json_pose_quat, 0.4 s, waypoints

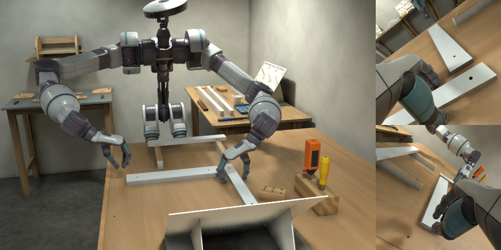R 739 -271 879, 0 20 -98, 0 98 20, 8, tips 22 44 154, 30 73 155, 6 72 154. L 841 196 816, 0 0 -100, 0 100 0, 66, tips 21 -15 153, 30 -101 155, 6 -101 154. Base. Camera 2153 -198 1496, -94 15 -31, 16 99 -3
{"right": {"position": [0.739, -0.271, 0.879], "rotation": [0.001, 0.001, 0.995, 0.099], "gripper": 0.008, "thumb": [0.022, 0.044, 0.154], "index": [0.030, 0.073, 0.155], "middle": [0.006, 0.072, 0.154]}, "left": {"position": [0.841, 0.196, 0.816], "rotation": [0.001, 0.001, -1.000, 0.000], "gripper": 0.066, "thumb": [0.021, -0.015, 0.153], "index": [0.030, -0.101, 0.155], "middle": [0.006, -0.101, 0.154]}, "base": [0.000, 0.000, 0.000]}

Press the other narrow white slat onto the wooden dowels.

{"right": {"thumb": [0.021, 0.044, 0.154]}, "left": {"position": [0.841, 0.196, 0.814], "gripper": 0.053, "thumb": [0.021, -0.021, 0.153], "index": [0.030, -0.093, 0.155], "middle": [0.006, -0.093, 0.154]}}
